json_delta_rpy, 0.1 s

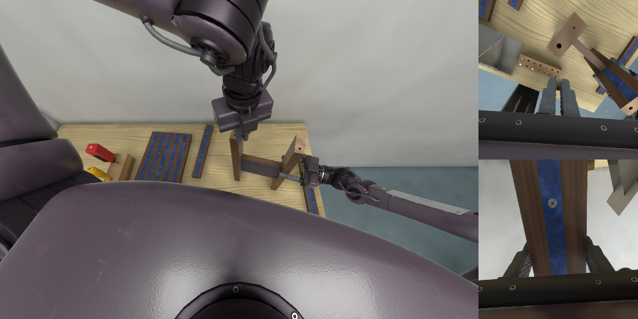R 388 -89 231, 0 100 -4, -100 0 -1, 64. L 335 64 451, 0 0 -100, 57 -82 0, 6. Base. Camera 115 13 791, 42 11 -90, 25 -97 0

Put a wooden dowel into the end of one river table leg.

{"right": {"grip": 0.49}, "left": {"position": {"x": 10.9, "y": 8.8, "z": 2.9}, "grip": 0.00}}
